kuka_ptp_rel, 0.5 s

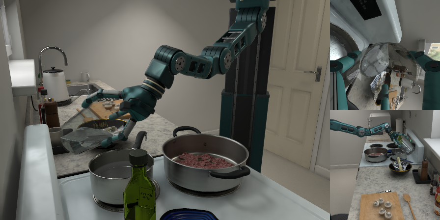R joints 19 60 42 -13 -69 90, 688 -356 1104, 10 -87 -49, -56 -45 69, 110, tips 0 -65 153, 54 31 153, -54 31 153. Torso joints 757. Camera 1253 7 1312, -92 -30 -26, -31 95 0

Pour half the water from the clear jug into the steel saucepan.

PTP_REL {A1 -0.49, A2 -0.74, A3 0.44, A4 -1.54, A5 0.64, A6 0.46}
GRIP(95.4)
SET_index({index_x 1.0, index_y 0.0, index_z 0.0})
